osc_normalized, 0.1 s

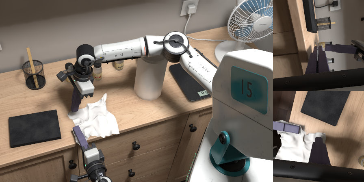R 626 -172 895, 12 17 -98, 79 -61 -1, 0. L 580 -104 863, 76 -64 -5, 4 -3 100, 2. Camera 176 516 1962, 19 -62 -76, -92 -39 9

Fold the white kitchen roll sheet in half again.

[0.001, 0.002, -0.045, 0.000, 0.000, 0.000, 1.00, 0.000, 0.000, 0.000, 0.000, 0.000, 0.000, 1.00]
